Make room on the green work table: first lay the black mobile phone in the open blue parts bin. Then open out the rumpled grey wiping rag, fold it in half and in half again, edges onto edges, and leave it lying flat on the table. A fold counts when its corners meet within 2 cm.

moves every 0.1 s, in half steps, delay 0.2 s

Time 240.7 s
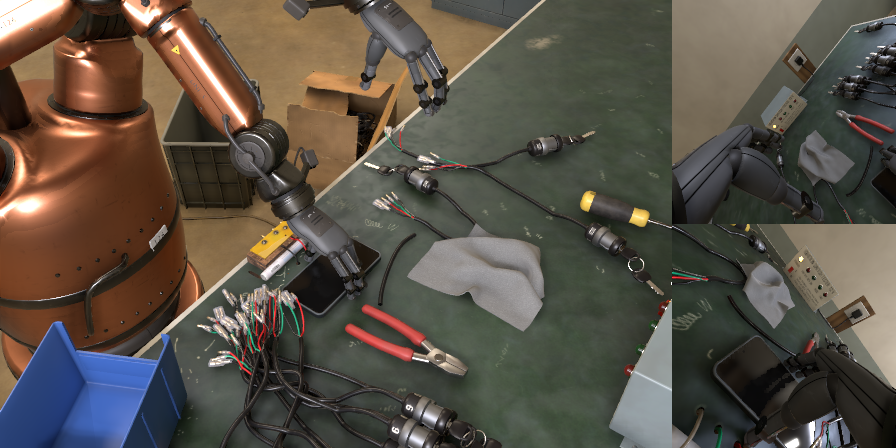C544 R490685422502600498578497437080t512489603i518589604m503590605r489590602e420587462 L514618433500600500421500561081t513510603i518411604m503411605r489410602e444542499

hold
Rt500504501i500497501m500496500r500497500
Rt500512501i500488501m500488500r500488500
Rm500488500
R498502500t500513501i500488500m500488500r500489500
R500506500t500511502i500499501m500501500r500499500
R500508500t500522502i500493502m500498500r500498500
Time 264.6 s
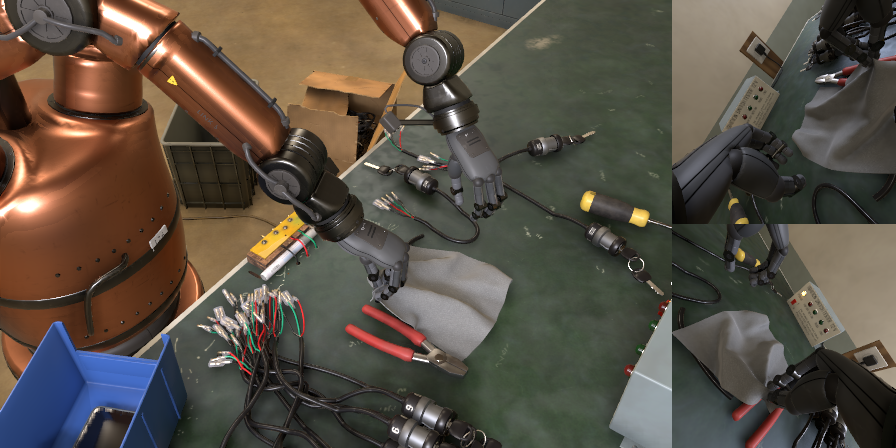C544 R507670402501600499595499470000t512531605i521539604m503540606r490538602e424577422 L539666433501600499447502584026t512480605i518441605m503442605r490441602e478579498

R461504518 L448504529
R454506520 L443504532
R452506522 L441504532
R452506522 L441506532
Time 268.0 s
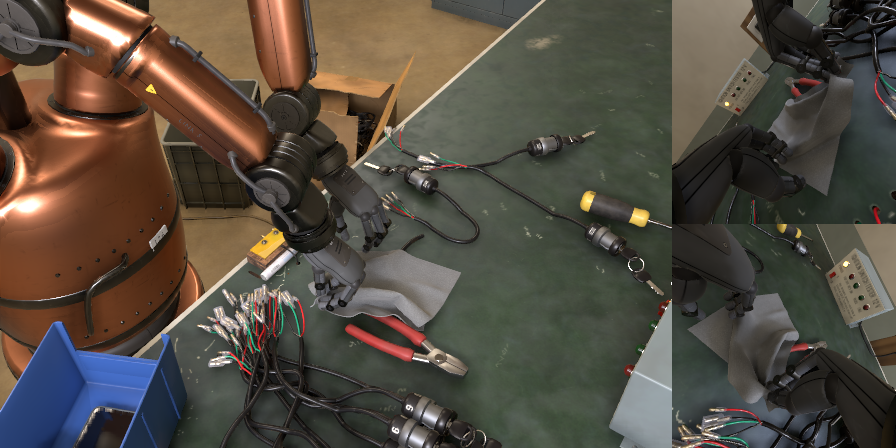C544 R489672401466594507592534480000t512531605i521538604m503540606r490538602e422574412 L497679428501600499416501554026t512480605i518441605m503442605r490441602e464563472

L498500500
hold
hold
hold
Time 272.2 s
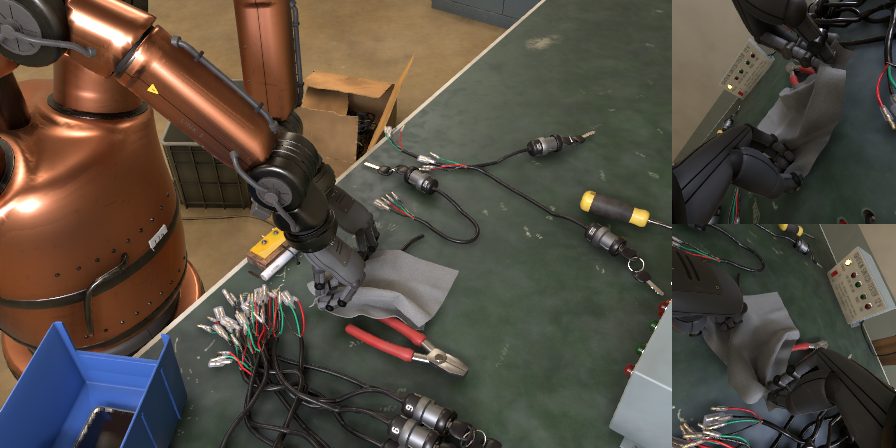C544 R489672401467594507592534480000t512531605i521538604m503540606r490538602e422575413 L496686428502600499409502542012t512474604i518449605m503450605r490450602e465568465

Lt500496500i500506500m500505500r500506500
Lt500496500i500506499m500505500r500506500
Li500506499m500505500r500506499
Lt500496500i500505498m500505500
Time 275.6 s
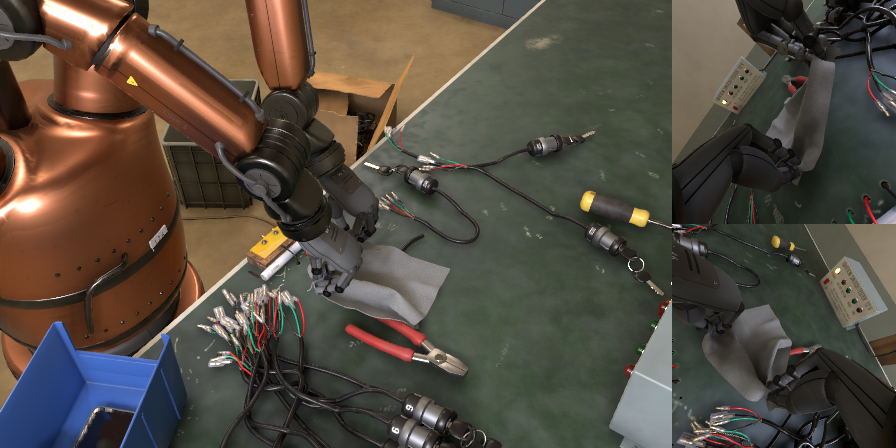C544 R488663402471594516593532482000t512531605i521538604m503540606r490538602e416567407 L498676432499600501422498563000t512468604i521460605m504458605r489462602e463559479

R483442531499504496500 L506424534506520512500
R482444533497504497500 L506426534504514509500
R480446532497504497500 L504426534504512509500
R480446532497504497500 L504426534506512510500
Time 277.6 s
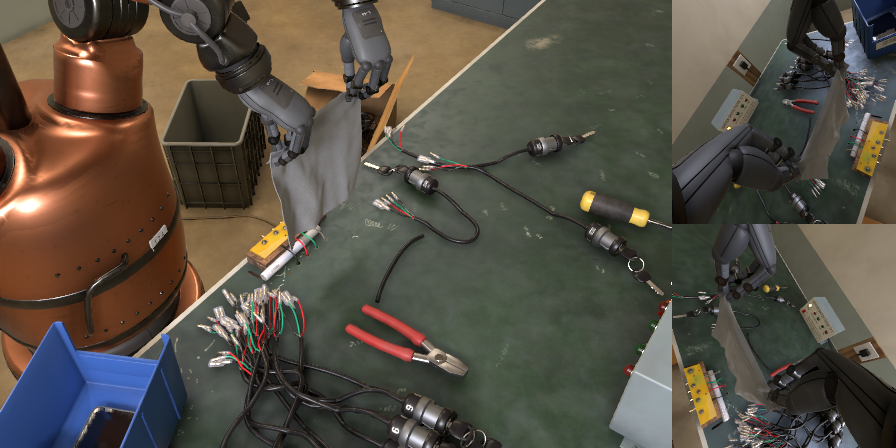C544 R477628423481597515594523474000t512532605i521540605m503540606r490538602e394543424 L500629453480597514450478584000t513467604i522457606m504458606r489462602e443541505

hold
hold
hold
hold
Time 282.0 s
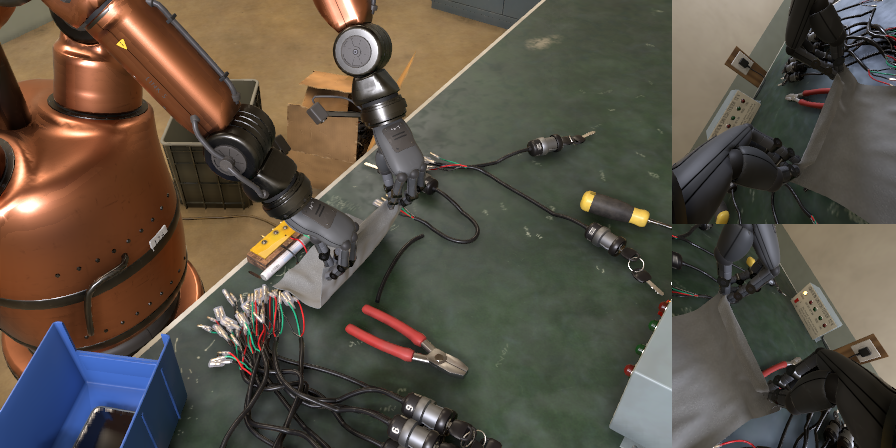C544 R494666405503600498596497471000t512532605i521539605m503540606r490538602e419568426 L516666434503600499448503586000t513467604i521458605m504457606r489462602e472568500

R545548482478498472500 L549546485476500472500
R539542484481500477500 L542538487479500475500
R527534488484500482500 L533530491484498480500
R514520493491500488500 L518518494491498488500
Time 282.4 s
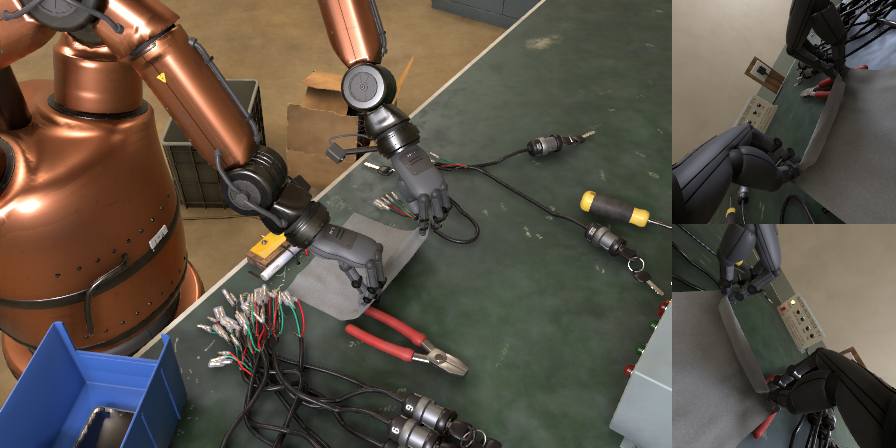C544 R505675401523596482593473473000t512532605i521539605m503540606r490538602e426582435 L527676430523596483451526583000t513467604i521458605m504457606r489462602e480588510

hold
R499502496
hold
hold
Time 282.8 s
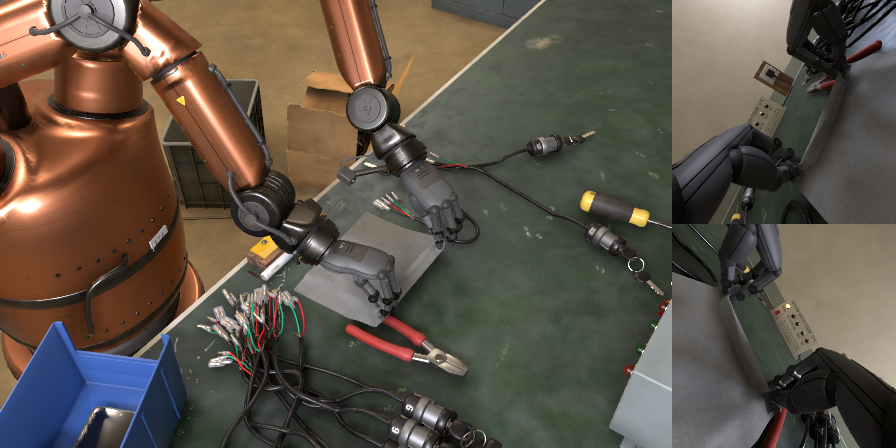C544 R509678400530593477590465475000t512532605i521539605m503540606r490538602e428587437 L531679429530593478453534582000t513467604i521458605m504457606r489462602e482593512

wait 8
R493488503501498502500 L492484508500496502500
R488472507501494504500 L482468516501492502500e487460511
R481462512501492504500 L472458522501492502500e481448512
R474462516503492505500 L467462525501492504500
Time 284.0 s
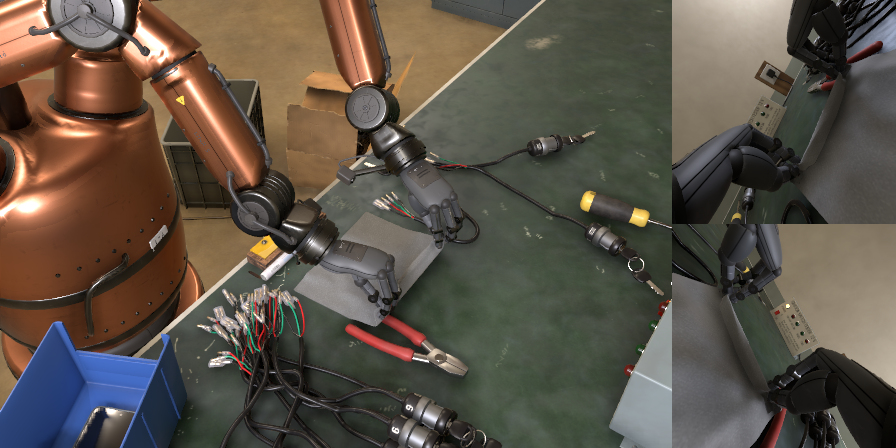C544 R508676401529593478591466476000t512532605i521539605m503540606r490538602e427583436 L530677430529593478452534581000t513467604i521458605m504457606r489462602e480589513

R468468521504494507500 L463470526503494507500
R464474524504498507500 L461474528504498507500
R459484527504500507500 L458484531504500507500
R456494529506500510500 L457496533504500507500
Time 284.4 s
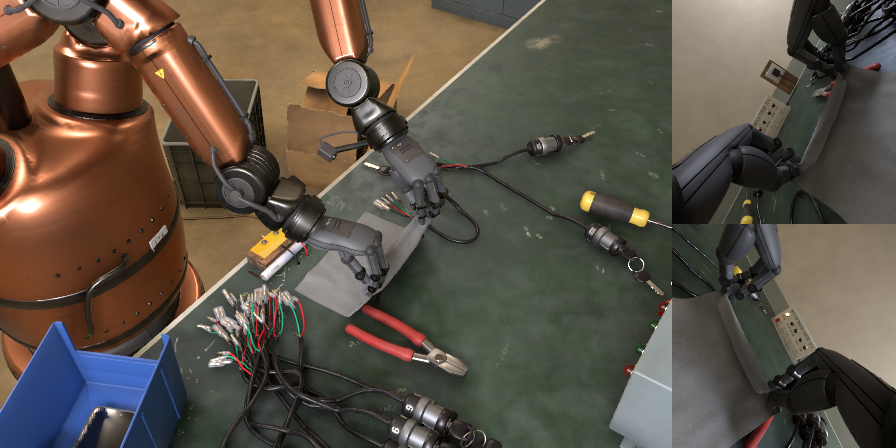C544 R502669405527595481593470480000t512532605i521539604m503540606r490538602e422573435 L522669435527595481447531579000t513467604i521458605m504457606r489462602e475578515

R456510529507500512500 L458510529506498510500
R459522525507500512500 L461520526507498512500
R464532522507500512500 L465530525507500512500
R468536521507500512500 L468536523507500512500
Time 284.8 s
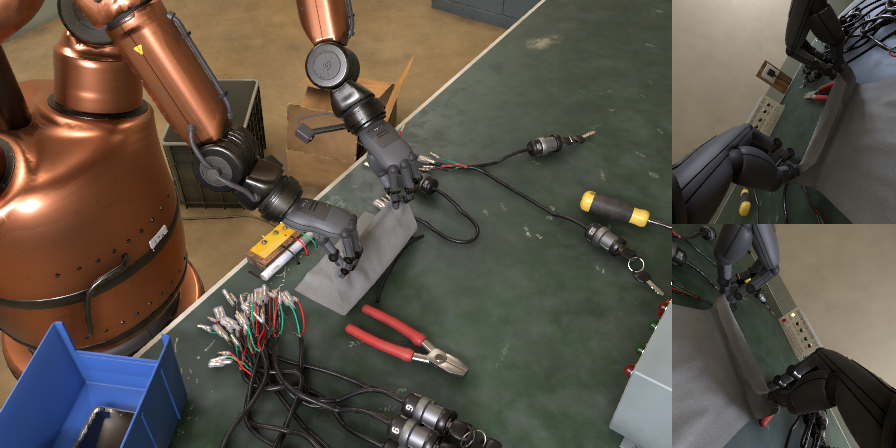C544 R493669412520597486595477478000t512532605i521539604m503540606r490538602e419568437 L513670442521597485445524580000t513467604i521458605m504457606r489462602e472573517

R471534518508500510500 L473534520508500510500
R476528515506500508500 L476528515506500508500
R486518509 L486516509
L495506505501500502500
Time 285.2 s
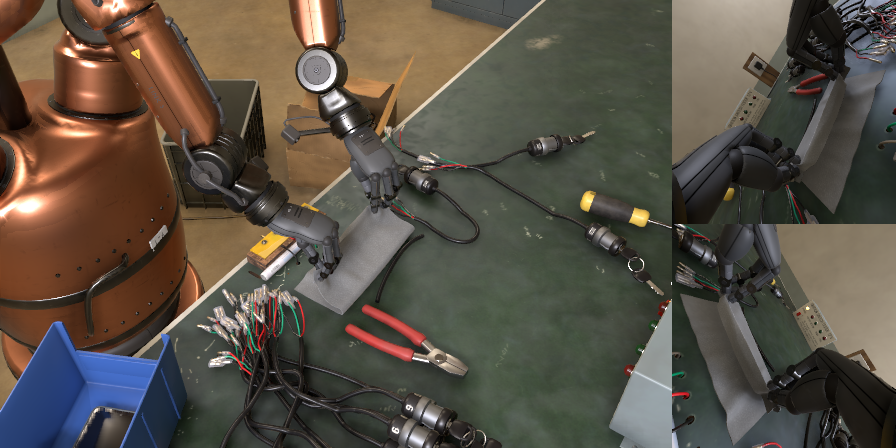C544 R486676416513599491596486477000t512532605i521539604m503540606r490538602e420569436 L506677446513599491444515581000t513467604i521458605m504457606r489462602e473574517

hold
R499498498
hold
hold
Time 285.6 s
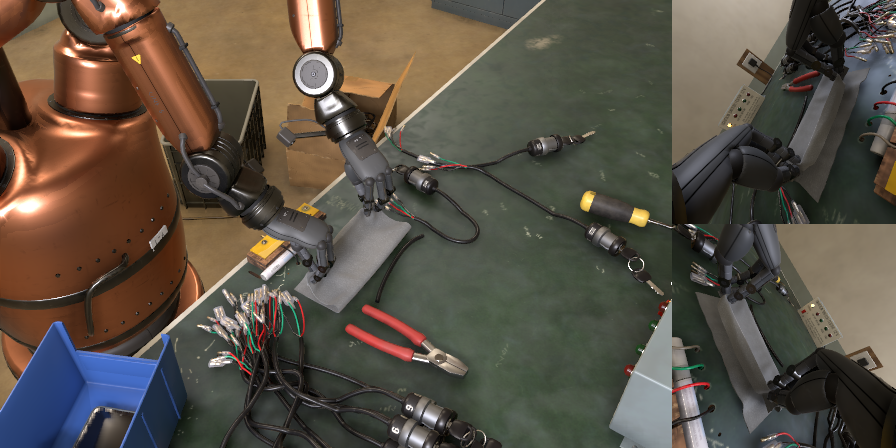C544 R485678417511599492596487477000t512532605i521539604m503540606r490538602e420570436 L505678447512599492444513581000t513467604i521458605m504457606r489462602e473574516

hold
R493504504503498505500 L492504506503500503500
R485508511506498510500 L487510511506500508500
R483512512507498512500 L485514511507498512500
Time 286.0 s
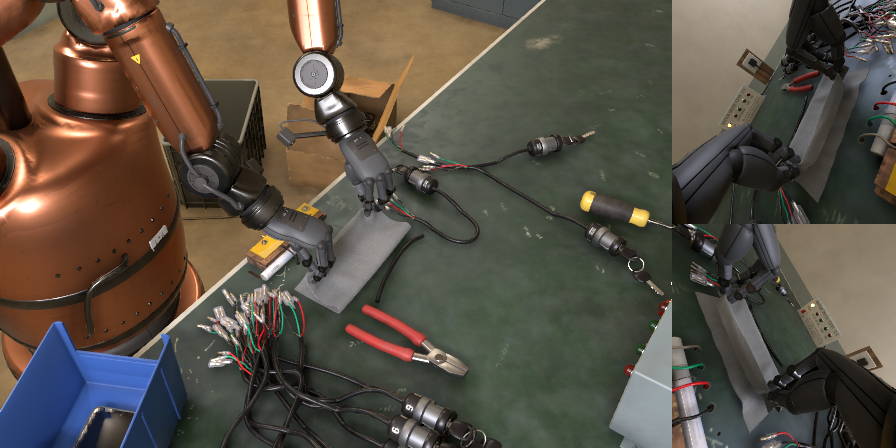C544 R484678417510599493597488478000t512532605i521539604m503540606r490538602e420569436 L504679448511599493443512582000t513467604i521458605m504457606r489462602e473574516

R488516509507498512500 L489516510507498512500
R498518501508500510500 L497518503508500510500
R503518497506500508500 L505518497506502508500
R503512497505500505500 L505510497505500505500
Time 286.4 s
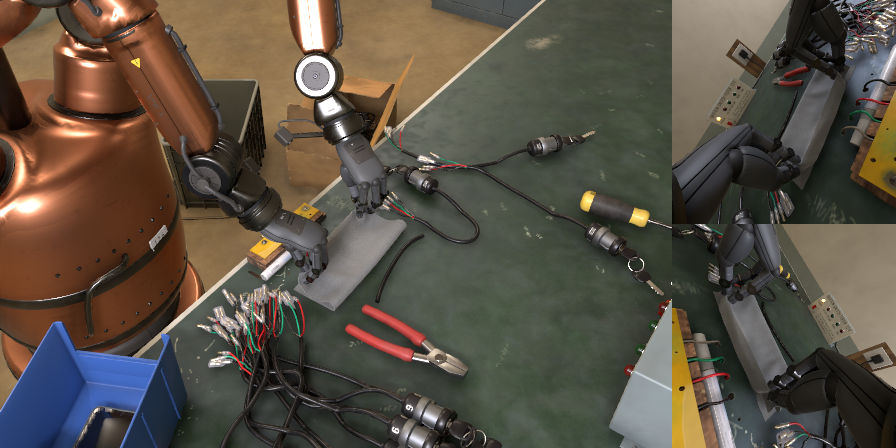C544 R482681419502600498597497478000t512532605i521539604m503540606r490538602e420570432 L502682450503600498442503582000t513467604i521458605m504457606r489462602e474573513

hold
L500498500500500500500
hold
hold
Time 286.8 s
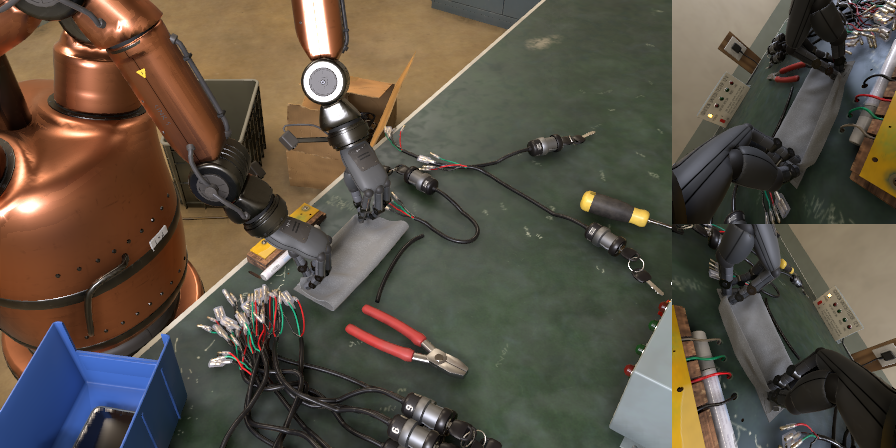C544 R482683419500600500597500478000t512532605i521539604m503540606r490538602e421571430 L503684449500600500442500582000t513467604i521458605m504457606r489462602e474574510

hold
Rt502516494i496493497m501495497r499502500 Lt502486494i495509496m499506497r500498501
Rt501506497i497501500m500504499r499509501 Lt501496498i496500499m499497499r499492501
Rt500492499i497514501m500515499r499517501 Lt500509500i497488500m499486500r499484501
Rt500486500i499516501m500517500r500517500 Lt501514501i500485501m500487500r500483500
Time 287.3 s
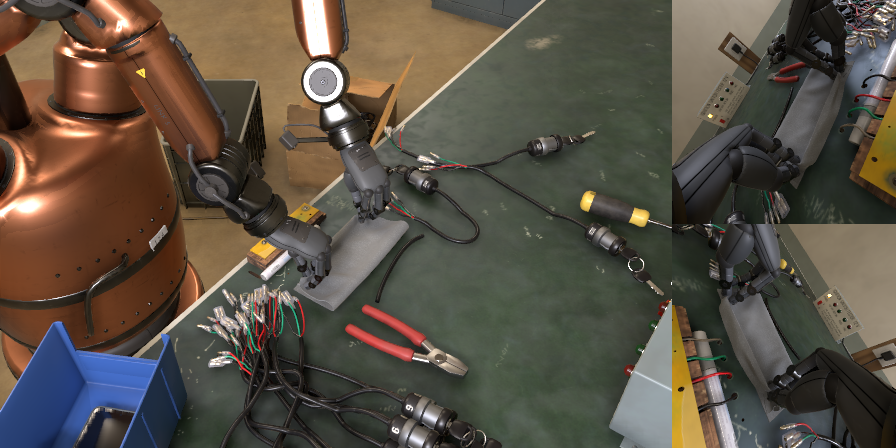C544 R482683419500600500598500478000t512533604i520540605m504541606r489540602e421571430 L503684449500600500442500582000t512467604i518457606m503457606r489460602e474574510

Rt501484501i499519500m500515500 Lt500516501i500483500m500487500r500488500
Rt500490501i499512499m500509500r501508499 Lt500509501i500490500m500492500r501492499
Rt500497500 Li499497499m500496500r501495500
Rr500503500
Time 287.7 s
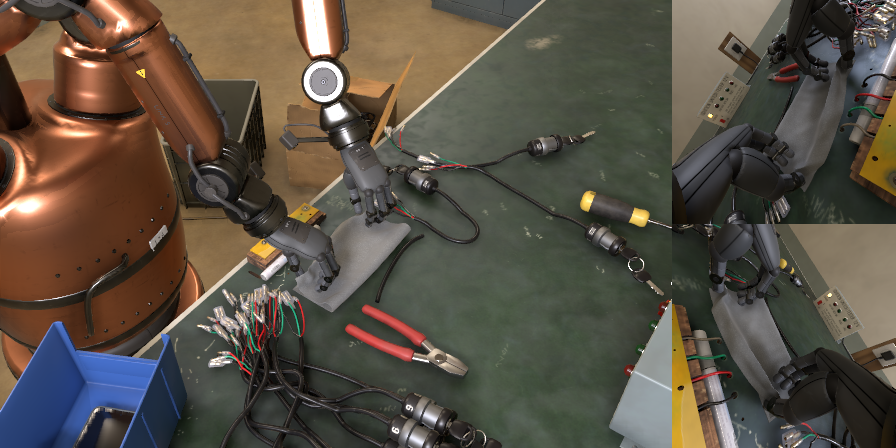C544 R482683419500600500598500478027t513519605i518559606m504558605r489557602e421571430 L503684449500600500442500582027t512481604i518440606m503442605r489444602e474574511

Lr500498500
hold
R500490500 L500496500
R500472500 L500490500
R502450500 L500484500
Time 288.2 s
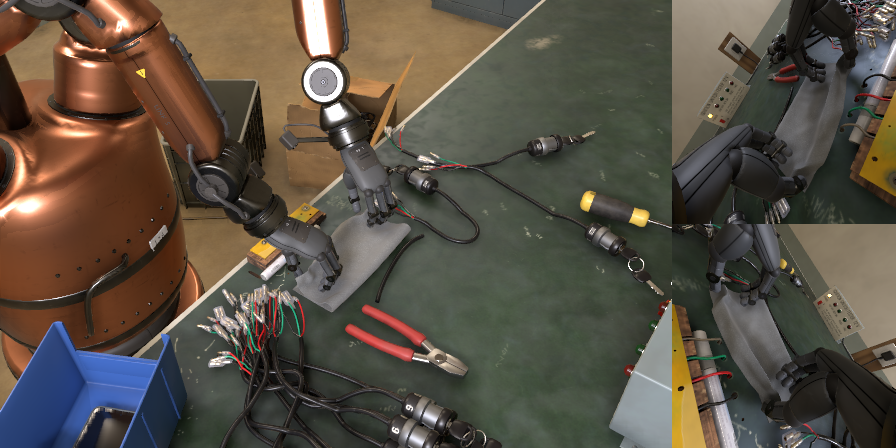C544 R482682419500600500598500478028t512519604i517560605m503560605r489560602e421571430 L503683449500600500442500582028t513481605i517440605m503441606r489440602e474574511

R508432502500498500500 L498478500
R513436505500492500500 L498470500
R511462505500480500500 L500464500
R510486502500470500500 L501460502
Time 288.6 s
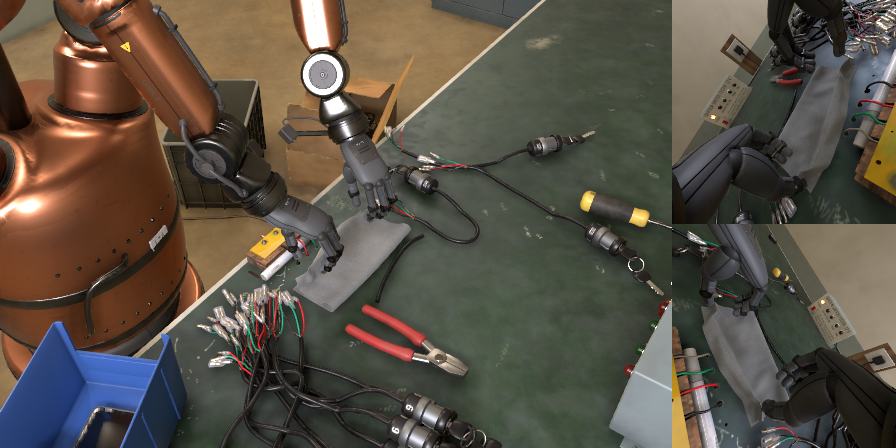C544 R484670420500600500598500480028t512519604i517560605m503560605r489560602e415563429 L503679449500600500442500582028t513481605i517440605m503441606r489440602e472570510

R510492500500466500500 L503458507
R510494502500466498500 L505456513
R511494505500466498500 L509460525498502500500
R513496505500466500500 L511466531497502497500
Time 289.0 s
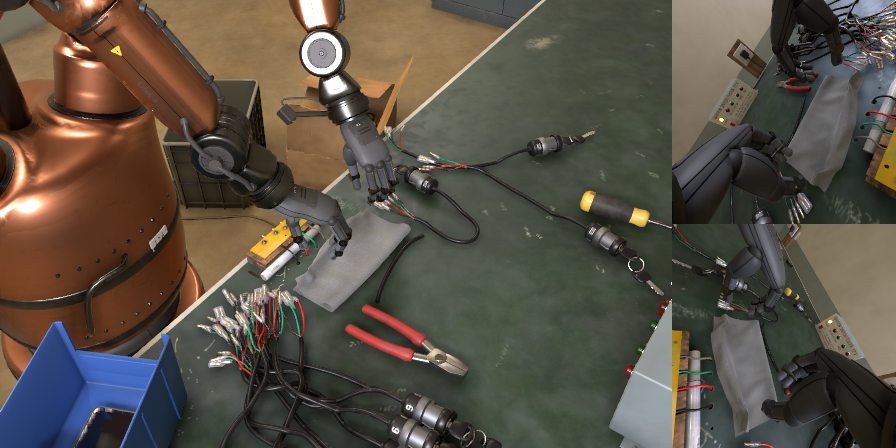C544 R486668420500600500600500504028t512519604i517560605m503560605r489560602e414562415 L503670451500600500442500582028t513481605i517440605m503441606r489440602e467563512

R515496506502466500500 L516474539497502497500
R515496506502466499500 L515476540
R514496503502466499500 L517476543498502500500
R514498503500468498500 L515478540496502499500
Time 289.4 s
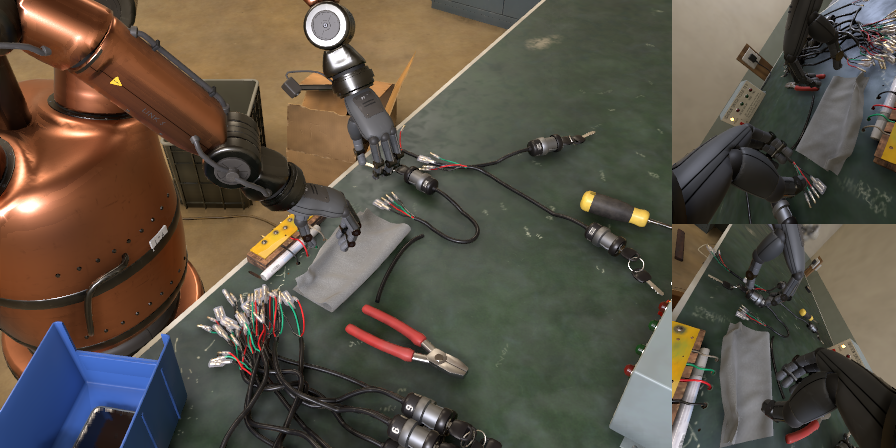C544 R489667422500600500596500530028t512519604i517560605m503560605r489560602e413568400 L506664458502600498443503582028t513481605i517440605m503441606r489440602e462561521

R516498504500468498500 L515478542497502497500
R515498506502466500500 L515478540497502497500
R516496504502466500500 L515478540496502499500
R516496504500466498500 L516478539496502499500
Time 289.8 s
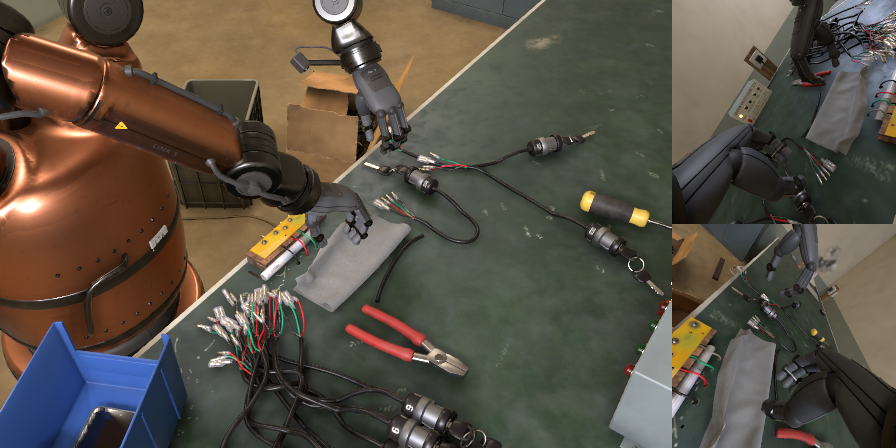C544 R492667423501600500585499552028t512519604i517560605m503560605r489560602e412578387 L510659467503600496445505583028t513481605i517440605m503441606r489440602e457561531

R515498506500468498500 L514480536
R513498505500468498500 L511484531498502500500
R514498503500468500500 L510486527
R512498503500472500500 L509488523499502498500
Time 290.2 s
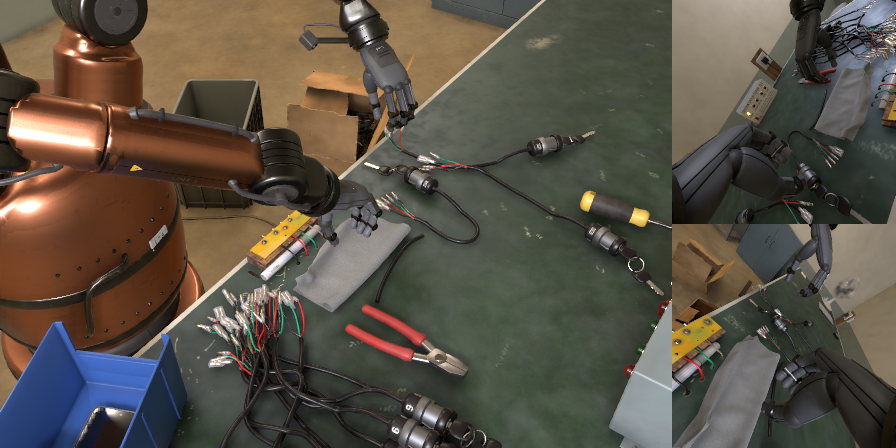C544 R496666424501600501569498572028t512519604i517560605m503560605r489560602e414590381 L513655475504600494446507584028t513481605i517440605m503441606r489440602e453563538

R509500504502480500500 L506490518
R505500503500486500500 L503492513498500500500
hold
R500498500500498500500
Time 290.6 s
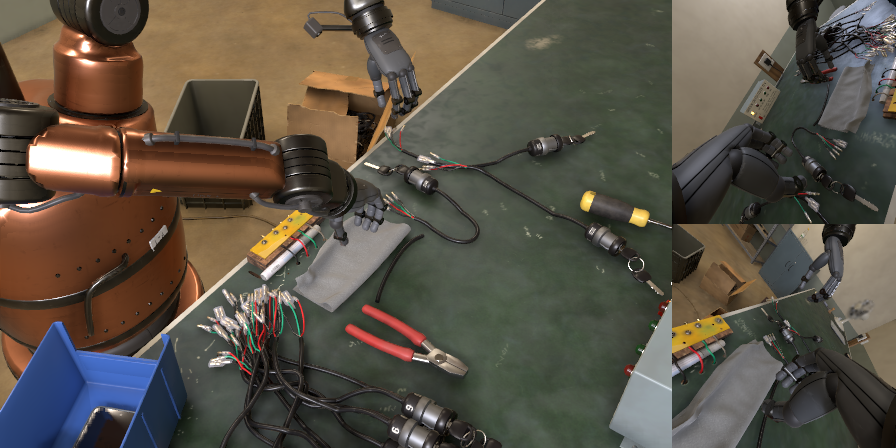C544 R498666424501600501556498583028t512519604i517560605m503560605r489560602e416596381 L514653479505600493447509584028t513481605i517440605m503441606r489440602e451563541

R500498500
hold
R498500501500504500500 L499502498
R494502499500512500500 L496506491
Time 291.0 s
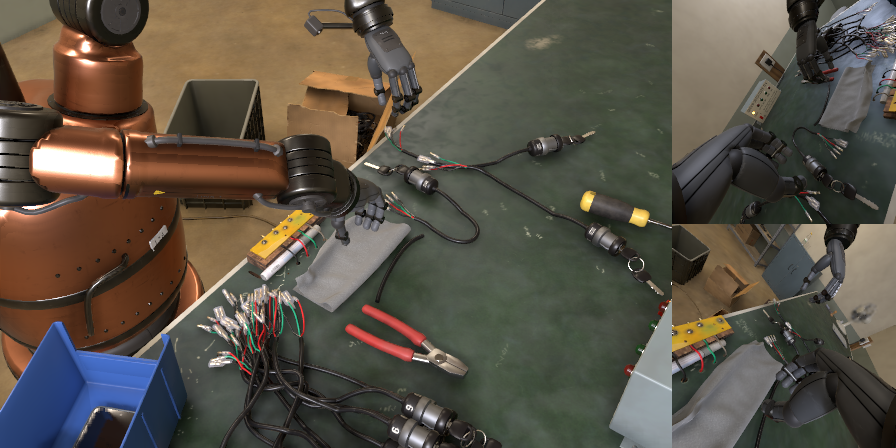C544 R498666424501600501556498583028t512519604i517560605m503560605r489560602e416597382 L514652479505600492447509584028t513481605i517440605m503441606r489440602e451563541

R490502498500522500500 L492510482502498500500
R488502497500528500500 L489516477
R486502497500532500500 L487518475502498500500
R484504496500534500500 L487518475501498502500
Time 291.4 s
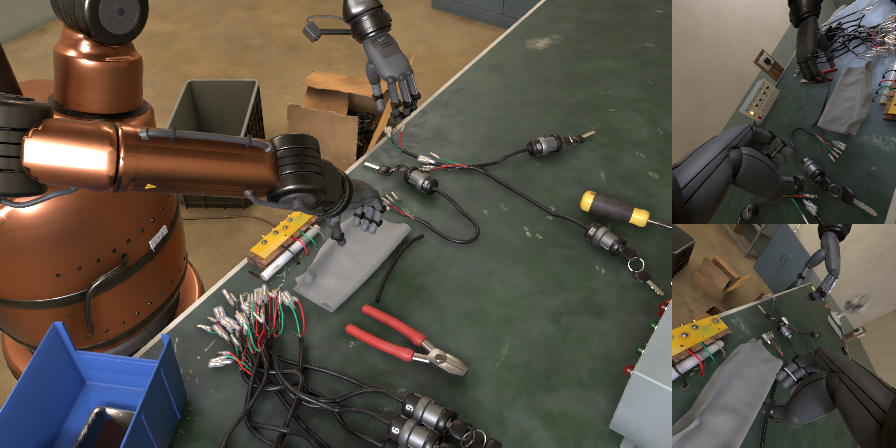C544 R496667424501600501567498574028t512519604i517560605m503560605r489560602e414591381 L513655476505600493446508584028t513481605i517440605m503441606r489440602e453563539

R484504496500534500500 L488518473501496502500
R484504496500534500500 L486518472502496500500
R486504497500534500500 L486518472502498500500
R486504497500534500500 L487518475502498500500
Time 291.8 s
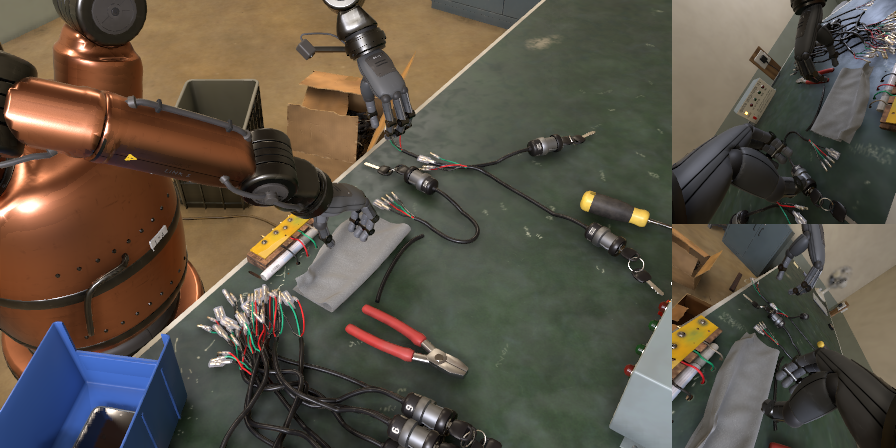C544 R493668423501600501584498555028t512519604i517560605m503560605r489560602e413580385 L510659470503600495444506583028t513481605i517440605m503441606r489440602e456563534

R484504496500532500500 L487520475
R484504496498534500500 L488520473502498500500
R484504496498534500500 L486518472503496503500
R486504497500534500500 L486518472
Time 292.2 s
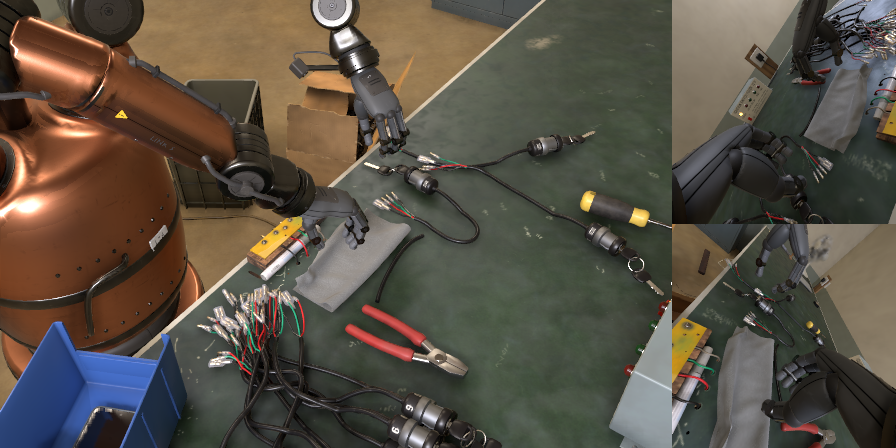C544 R490669422502600501595498532028t512519604i517560605m503560605r489560602e414570398 L508663464503600496443505582028t513481605i517440605m503441606r489440602e460563528

R485504494500534502500 L488518473502498500500
R484504496498534501500 L488518473502498500500
R486504497498534500500 L489516477
R486504497500534500500 L490514481502498500500
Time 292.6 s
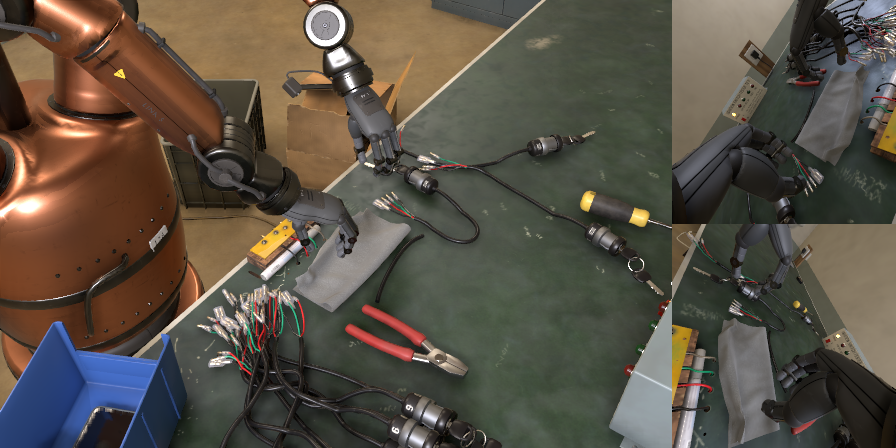C544 R487670421502600500600498506028t512519604i517560605m503560605r489560602e415564414 L505668458502600498441503581028t513481605i517440605m503441606r489440602e464563520

R486506497500534500500 L493510486
R486506497498534500500 L494508488
R488506497498534501500 L496508491500498500500
R490506498500534502500 L496508493
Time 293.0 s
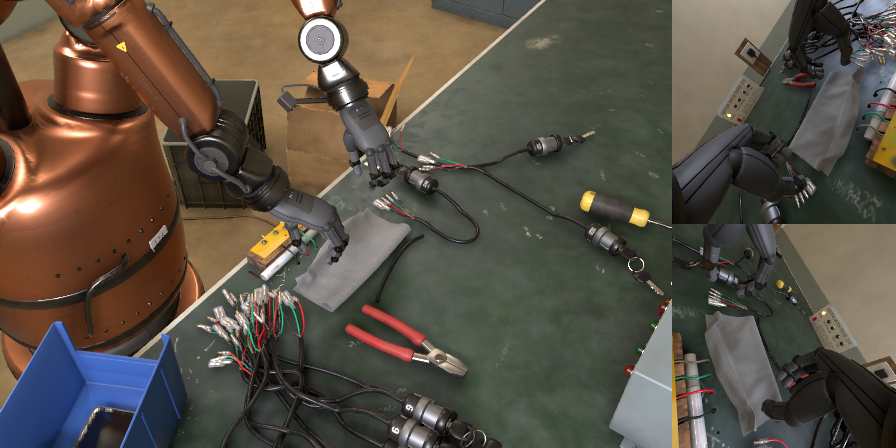C544 R484671420502600500598498481028t512519604i517560605m503560605r489560602e416563430 L504670455502600498440502580028t513481605i517440605m503441606r489440602e466563516

R490518498500528500500 L494522490e515518495
R484542496498516500500 L493548486e532542495
R482556496 L493562486e539552493
R488548499 L494554492e530546495
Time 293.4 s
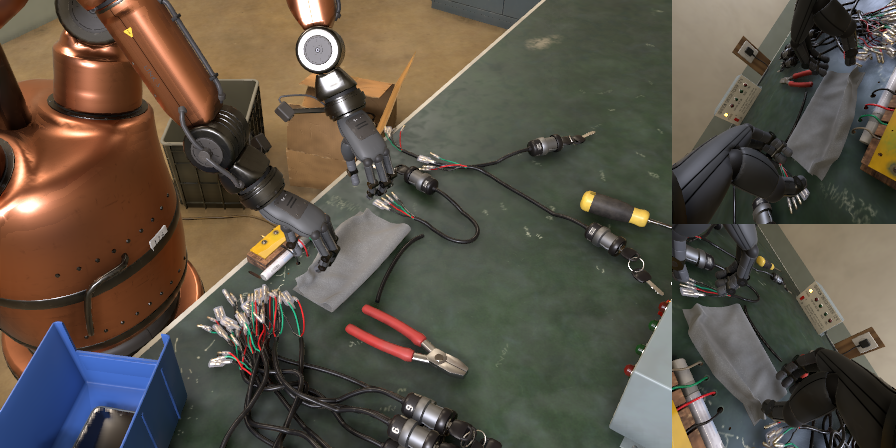C544 R482676419502600499592498462028t512519604i517560605m503560605r489560602e417567442 L502676453501600498440502580028t513481605i517440605m503441606r489440602e470568515

R494530501 L497534497e519532498
L498514500e508516500
L500502500500500500500e502504500
hold
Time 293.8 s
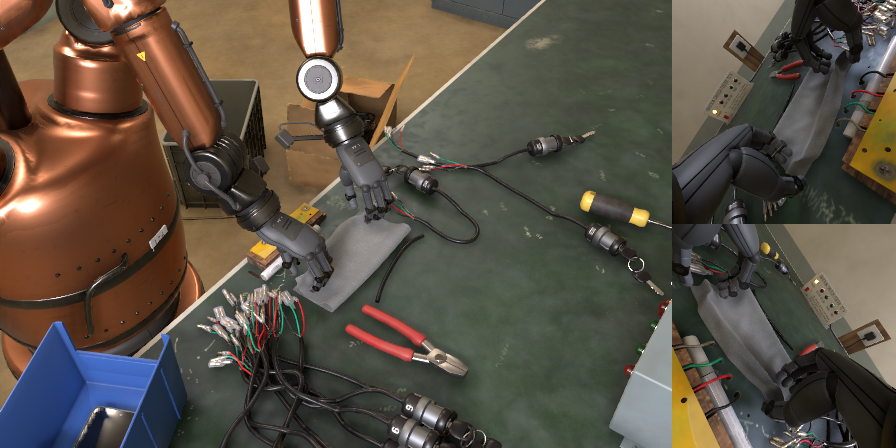C544 R480683419502600499592498461028t512519604i517560605m503560605r489560602e420572441 L502684452501600498440502580028t513481605i517440605m503441606r489440602e474575514

hold
R500500500
Rt500505500i500497500m500495500r500495500 Lt500494500i500504500m500505500r500505500
L500500500i500505500m500506500
Ri500497500m500495500r500495500 L500502500t500494500r500505500
Rt500504500i500496500m500495500r500495500 Lt500495500i500505500m500506500r500505500
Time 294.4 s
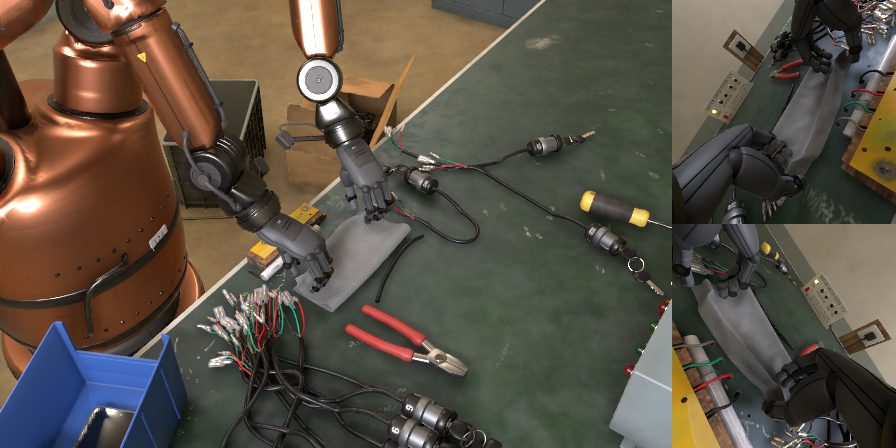C544 R480683419502600499592498462023t513522604i517558605m503557605r489556602e421572441 L502684452501600498440502580022t513478605i517443605m503444606r489443602e474575514

Rt500503500m500495500r500495500 Lt500495500i500505500m500506500r500505500
Rt500503500i500497500m500495500r500495500 Lt500495500i500505500m500506500r500505500
Rt500504500i500496500m500495500r500494500 Lt500494500i500505500m500506500r500505500
Rt500504500m500495500r500494500 Lt500494500i500505500m500506500r500505500
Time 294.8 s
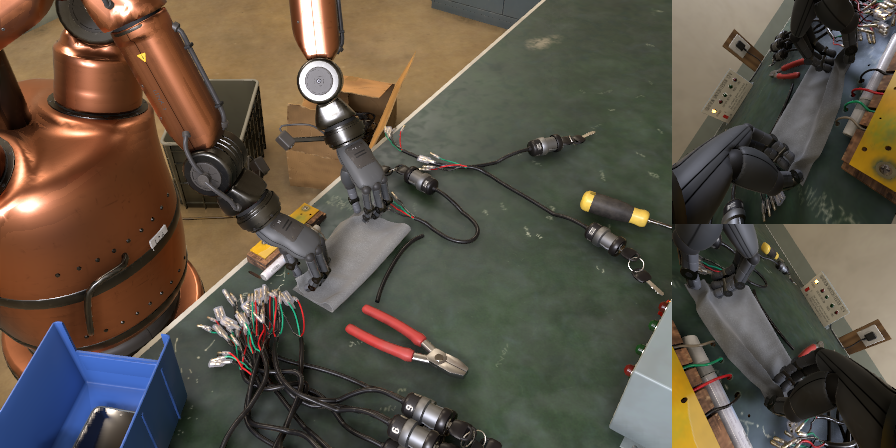C544 R480683419502600499592498462013t513526604i517554605m503550605r489550602e421572441 L502685452501600498440502580008t513471605i517450605m503452606r489450602e474575514

Rt500504500i500496500m500495500r500494500 Lt500494500i500505500m500506500r500505500
Rt500504500i500496500m500495500r500494500 Lt500494500i500506500m500506500r500505500
Rt500504500i500496500m500495500r500494500 Lt500494499i500506499m500507499r500505500
Rt500504500i500496500m500495500r500494500 Lt500492499i500507499r500505500
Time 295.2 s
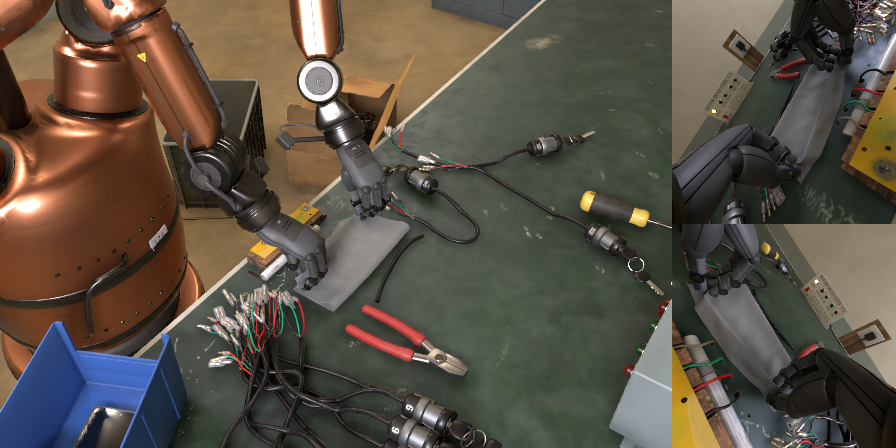C544 R480683419502600499592498462005t513530604i517550605m503545605r489544603e421572441 L502685452501600498440502580000t513467605i517454606m503457606r489455602e474575514

Rt500504500i500496500m500494500 Lt500494499i500507498r500506500
Rt500505500i500496500 Lt500495498
Rt500506500i500495500 Lt500487496i500507498m501505498
Ri500494499 Lt501480493i499510496m501506497
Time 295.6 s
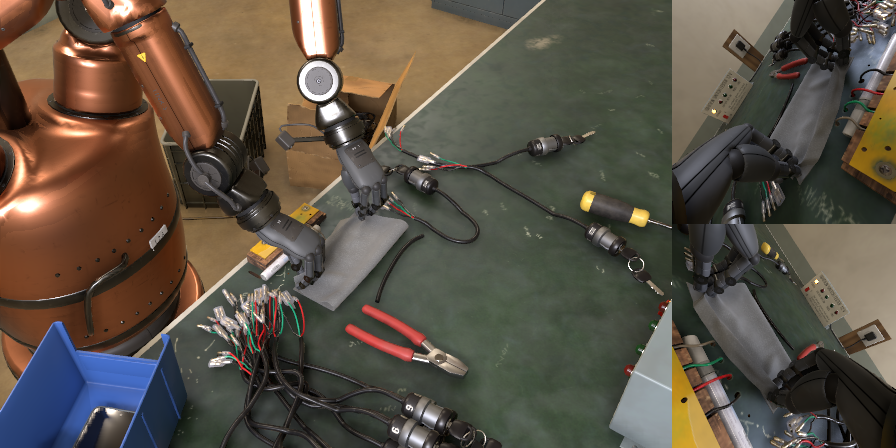C544 R480683419502600499592498462000t513532605i517547606m503541607r489538603e421572441 L502685452501600498440502580000t513467606i518456606m502460606r489461603e474575514

Rt500503499i500493499 Lt502475491i498513495m502507496
Ri500493498
hold
Rt500513496i499496498m500495497 Lt502478491
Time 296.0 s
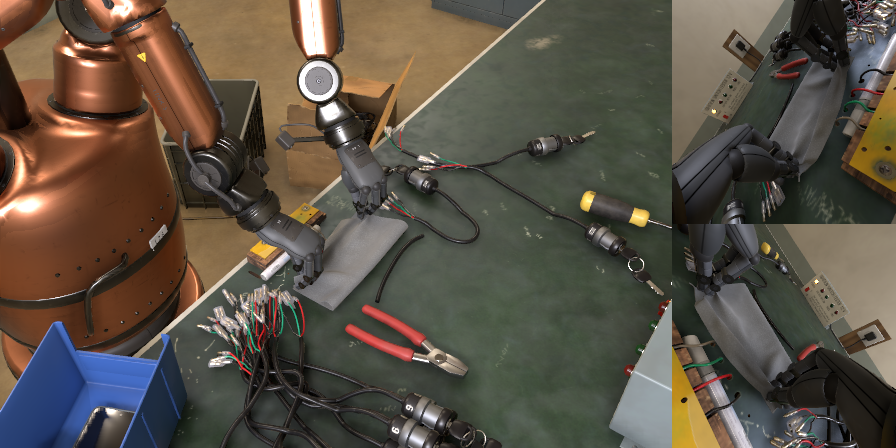C544 R480683419502600499592498462000t513531606i518543606m503541607r489538603e421572441 L502685452501600498440502580000t513464606i515458605m505462605r489462602e474575514

Rt501520494i499494497m501494496
Rt502525491i499490496m501492496
hold
hold
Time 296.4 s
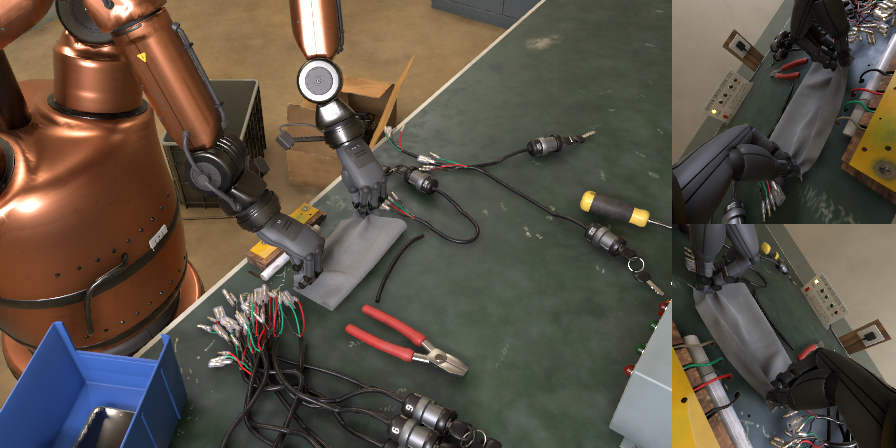C544 R480683419502600499592498462000t513533606i518545606m503541606r489538603e421572441 L502685452501600498440502580000t513465606i515458605m505462605r489462602e474575514

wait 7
R500498500 L498498500
R500490500 L500488498
R502480499 L501476496
R505474497 L505470495
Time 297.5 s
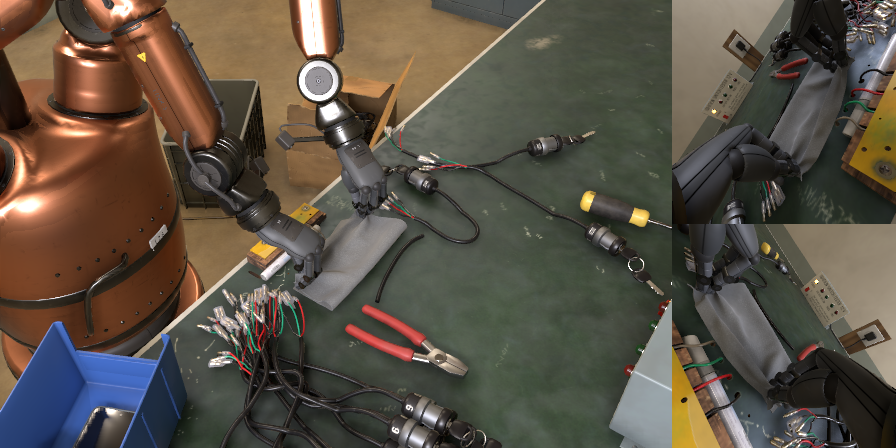C544 R480683419502600499592498462000t514534606i520544606m503539606r489538603e420571441 L502684452501600498440502580000t513465606i515458605m506462605r489462602e474575514

R510474494 L508472492
R517480488 L517480488
R521488482 L521488482
R523496483 L523496483
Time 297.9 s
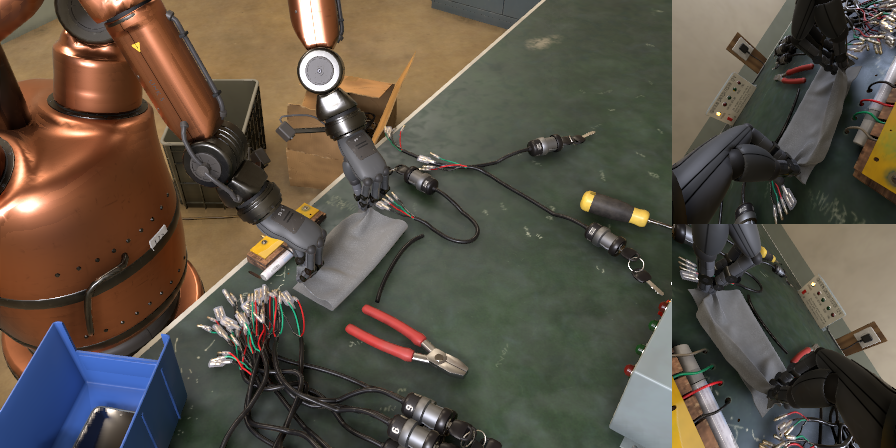C544 R482677418502600499592498462000t514534606i520544606m503539606r489538603e419569440 L503679450501600498440502580000t513465606i515458605m506462605r489462602e472570512

R518500486 L520500484
R511502490 L512500491
hold
hold
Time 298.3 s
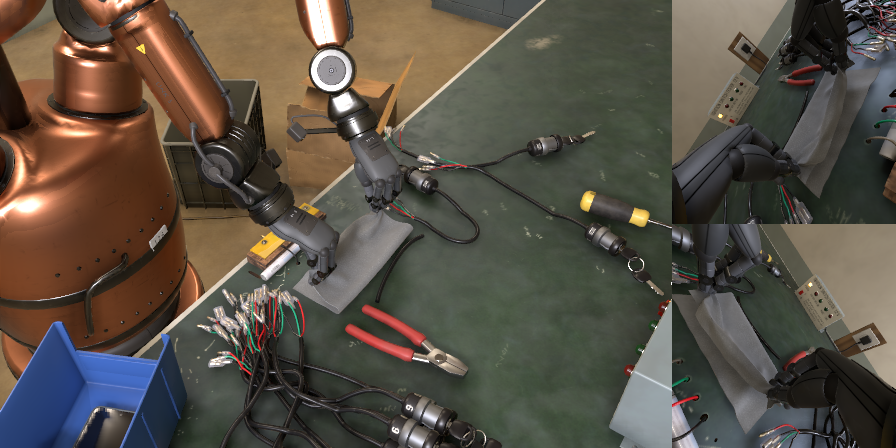C544 R486677415502600499592498462000t514534606i520544606m503539606r489538603e420570438 L508678447501600498440502580000t513465606i515458605m506462605r489462602e473571509

hold
hold
R490504506 L492504506
R483512510 L485508513
R486518509 L484514515
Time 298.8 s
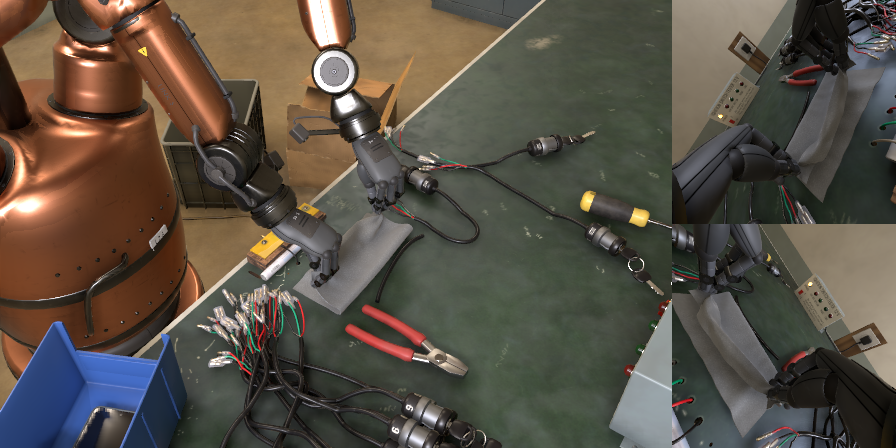C544 R486677415502600499592498462000t514534606i520544606m503539606r489538603e420570438 L508678446501600498440502580000t513465606i515458605m506462605r489462602e473571509

R493522504 L489520510
R500524498 L498524501
R505520495 L501522496
R503512497 L502512499
